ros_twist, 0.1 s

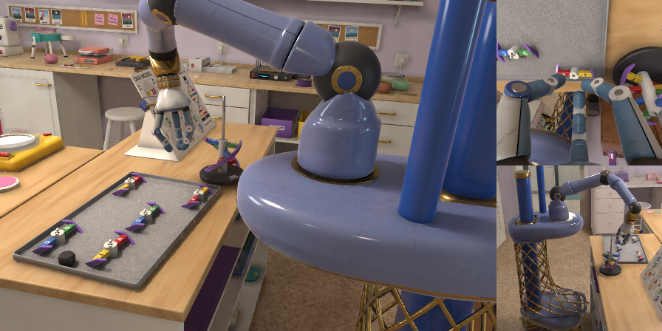R 456 -251 894, -24 20 -95, -67 -75 1, 19, tips 0 -30 146, 10 6 146, -10 6 146. Base. Camera 84 736 1270, 17 -91 -38, -98 -20 4

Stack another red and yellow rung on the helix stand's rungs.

twist: {linear: {x: 0.006, y: 0.213, z: -0.022}, angular: {x: -0.01, y: 0.00, z: -0.66}}
gripper: {position: 0.020}
thumb: {thumb_x: 0.000, thumb_y: 0.000, thumb_z: 0.000}
index: {index_x: 0.000, index_y: 0.000, index_z: 0.000}
middle: {middle_x: 0.000, middle_y: 0.000, middle_z: 0.000}
cmd_vel: {linear: {x: 0.000, y: 0.000}, angular: {z: 0.00}}
